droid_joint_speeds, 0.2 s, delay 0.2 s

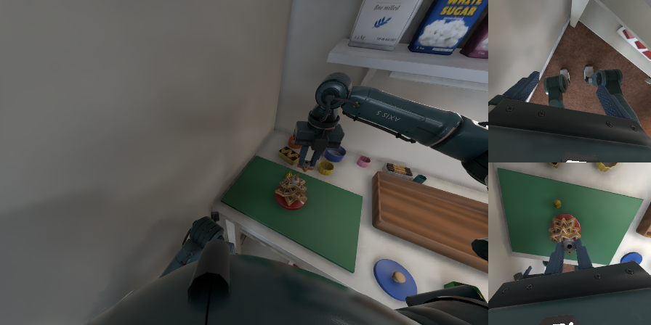R joints 78 55 -73 107 -94 99 -113, 444 -251 962, 0 0 -100, -27 -96 0, 23. L joints 2 8 -43 111 8 -107 26, 284 48 714, 0 -1 -100, -34 -94 1, 110. Torso joints 384. Base. Camera 110 -12 1315, 71 -10 -70, -14 -99 0

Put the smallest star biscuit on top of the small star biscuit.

[-0.02, -0.11, -0.02, 0.11, -0.02, 0.00, 0.21, 0.83, 0.00, 0.00, 0.00, 0.00, 0.00, 0.00, 0.00, 0.00, 0.000, 0.000, 0.000, 0.00]
